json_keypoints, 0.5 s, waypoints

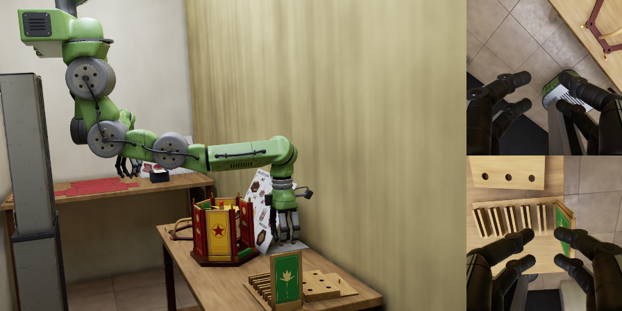R 570 -333 208, 0 0 -100, -5 -100 0, 21, tips 18 -18 146, 18 19 147, -18 19 147, -18 -19 146. L 223 592 287, -1 0 -100, 71 -71 0, 30, tips 18 23 147, 18 -23 147, -18 -23 147, -18 23 147. Base. Camera 54 -1531 642, 30 94 -14, 95 -31 -6
{"right": {"points": [569.7, -332.9, 327.8, 570.8, -312.4, 207.8, 568.8, -353.8, 207.8], "thumb": [17.9, -18.4, 146.5], "index": [18.4, 19.0, 146.6], "middle": [-18.4, 19.3, 146.8], "ring": [-18.4, -19.0, 146.2]}, "left": {"points": [223.3, 592.2, 407.1, 240.2, 574.0, 287.1, 205.0, 609.4, 287.1], "thumb": [18.4, 23.1, 146.9], "index": [18.4, -22.8, 146.6], "middle": [-18.4, -22.8, 146.6], "ring": [-18.4, 22.8, 146.6]}, "base": [0.0, 0.0, 0.000]}

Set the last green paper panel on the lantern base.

{"right": {"points": [569.5, -332.6, 323.2, 570.6, -311.6, 203.3, 568.6, -353.0, 203.2], "thumb": [17.9, -18.5, 146.5], "index": [18.4, 19.1, 146.6], "middle": [-18.4, 19.4, 146.7], "ring": [-18.4, -19.0, 146.1]}, "left": {"points": [223.0, 591.9, 407.4, 240.0, 573.7, 287.3, 204.7, 609.2, 287.4], "thumb": [18.4, 23.0, 147.1], "index": [18.4, -23.2, 146.3], "middle": [-18.4, -23.2, 146.3], "ring": [-18.4, 23.2, 146.3]}, "base": [0.3, 0.1, 0.000]}
